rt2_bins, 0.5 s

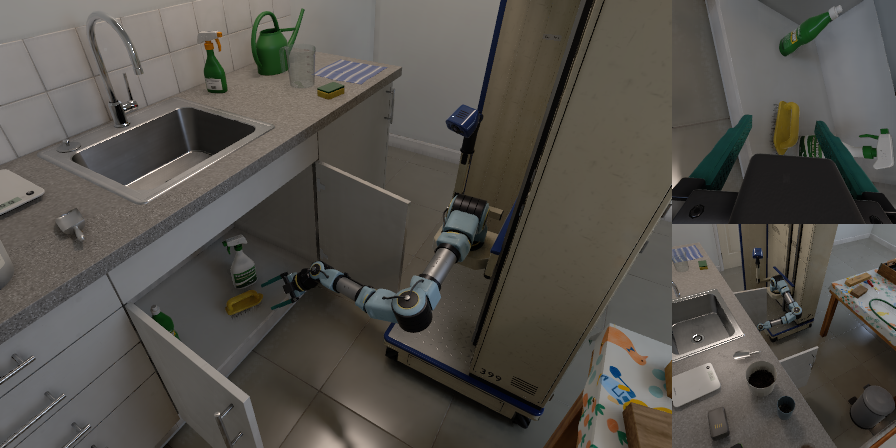R 588 -668 370, 36 -74 -57, -30 -67 68, 78. Camera 1297 87 1502, -66 -43 -62, -54 84 -1

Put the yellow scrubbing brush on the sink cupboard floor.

1 128 128 128 128 128 128 6
